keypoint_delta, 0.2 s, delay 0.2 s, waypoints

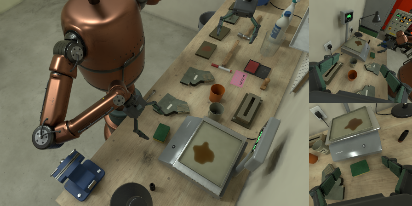R -34 945 500, 59 76 -27, -50 8 -86, 138. L 339 682 803, -33 55 -77, -92 -2 38, 138. Camera 1979, -3 83 56, 100 4 0

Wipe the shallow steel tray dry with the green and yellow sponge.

R504526523487513507505495496 L500499500
